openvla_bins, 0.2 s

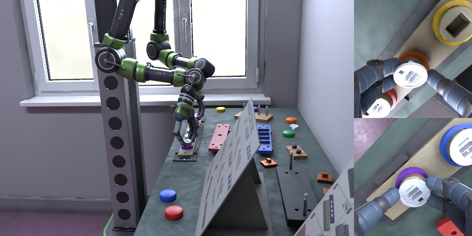R 37 85 1437, 8 95 29, 71 -26 65, 29, tips 0 -23 145, 12 23 146, -12 23 146. L 80 -5 1718, 7 94 33, -89 21 -40, 29, tips 0 23 146, 12 -22 146, -12 -25 147. Base. Camera 557, -5 -95 -29

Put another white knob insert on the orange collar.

128 129 129 128 128 128 27 128 127 128 128 129 129 128 128 128 128 128 128 128 128 128 57 128 128 128 128 128 128 128 128 128 128 128 128
